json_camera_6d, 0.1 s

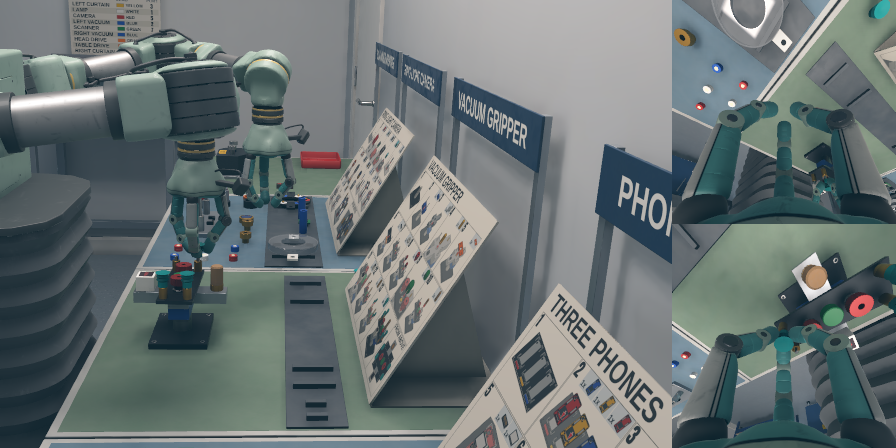R -228 37 1235, -4 96 28, -87 11 -48, 14, tips 0 -15 146, 13 7 146, -13 7 146. L -135 -49 1454, -4 96 29, 95 12 -27, 17, tips 0 17 147, 14 -8 147, -15 -8 146. Base. Camera 523, 4 -96 -28
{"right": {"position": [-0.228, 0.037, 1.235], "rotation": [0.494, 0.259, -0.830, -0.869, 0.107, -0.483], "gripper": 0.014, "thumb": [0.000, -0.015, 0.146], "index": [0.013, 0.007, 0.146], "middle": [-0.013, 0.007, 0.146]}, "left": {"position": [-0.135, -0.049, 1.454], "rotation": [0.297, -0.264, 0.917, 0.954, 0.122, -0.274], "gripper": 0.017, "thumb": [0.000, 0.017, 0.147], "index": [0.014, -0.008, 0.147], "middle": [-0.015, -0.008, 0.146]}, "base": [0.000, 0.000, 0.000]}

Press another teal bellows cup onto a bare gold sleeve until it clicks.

{"right": {"position": [-0.228, 0.044, 1.237], "rotation": [0.494, 0.258, -0.830, -0.869, 0.116, -0.481], "gripper": 0.000, "thumb": [0.000, -0.006, 0.142], "index": [0.004, 0.000, 0.141], "middle": [-0.002, 0.001, 0.140]}, "left": {"position": [-0.135, -0.049, 1.454], "rotation": [0.297, -0.264, 0.917, 0.954, 0.122, -0.274], "gripper": 0.017, "thumb": [0.000, 0.016, 0.147], "index": [0.014, -0.008, 0.147], "middle": [-0.015, -0.008, 0.146]}, "base": [0.000, 0.000, 0.000]}
